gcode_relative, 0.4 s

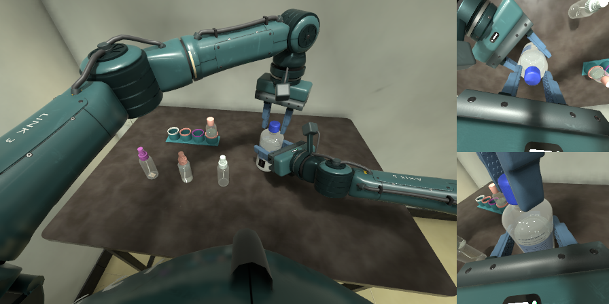R 508 -76 79, 79 51 -34, 54 -84 0, 63. L 499 -80 159, 0 0 -100, 43 90 0, 40. Base. Head 5 45. Camera 110 7 441, 70 6 -71, 9 -100 0

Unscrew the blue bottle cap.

T1 G91 G1 X0.0 Y0.0 Z0.0 A0.0 B0.0 C0.0 S53.4
T2 G91 G1 X0.3 Y0.4 Z-1.5
